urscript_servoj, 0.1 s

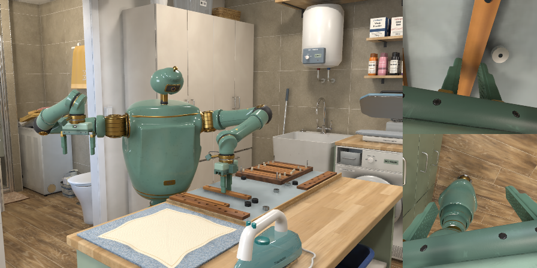R joints 98 102 -58 133 -126 145 -172, 268 -420 212, 0 0 -100, -50 -87 0, 110. L joints 113 37 -115 110 119 -84 -59, 462 160 39, 0 0 -100, -46 89 -1, 27. Torso joints 289. Base. Camera 1829 -498 497, -92 37 -14, 37 93 0
servoj([1.7126, 1.7826, -1.0158, 2.3290, -2.1964, 2.5389, -3.0096]) # right
rq_move(0) # right
servoj([1.9748, 0.6406, -2.0073, 1.9150, 2.0807, -1.4584, -1.0247]) # left
rq_move(193) # left
set_torso([0.289])
set_base([0.000, 0.000, 0.0000])

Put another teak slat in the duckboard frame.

servoj([2.0124, 0.6442, -1.9960, 1.9179, 2.1329, -1.4905, -1.0238]) # left
rq_move(255) # left
